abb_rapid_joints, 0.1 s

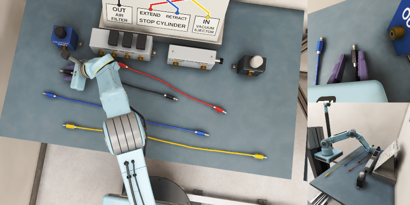R joints -21 61 7 77 62 52 42, 625 417 14, 1 82 -57, 100 -2 -1, 31. Torso joints 512. Camera 389 55 1105, 14 2 -99, 14 -99 0
MoveAbsJ [-20.7,61.2,7.1,76.9,61.9,52.0,42.0], vmax, fine, tool0;
g_MoveTo 30.7;
Set_torso [512.3];

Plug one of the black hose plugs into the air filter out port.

MoveAbsJ [-20.7,61.3,7.2,76.8,61.9,52.0,42.0], vmax, fine, tool0;
g_MoveTo 0.0;
